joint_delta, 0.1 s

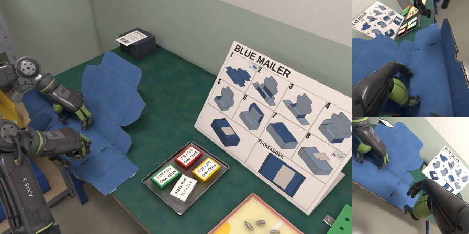R joints 22 11 -37 127 -13 -112 48, 424 -116 895, 9 -3 -100, 95 -31 9, 27, tips 16 29 123, 23 71 125, 6 72 124, -10 40 65, -21 39 59. L joints 58 13 -53 54 77 -66 -51, 584 35 817, 1 0 -100, -24 97 0, 57, tips 16 -9 125, 24 -81 126, 6 -82 125, -10 -40 66, -22 -39 60. Torso joints 413. Base. Camera 106 -575 1506, 65 32 -69, 44 -90 0

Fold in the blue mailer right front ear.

R497492493502471476518509t499492501i501501500m500501501r500500502l500500501 L487496500484502512481498t499495500i500496500m500497501r500500500l500500500 B500500500
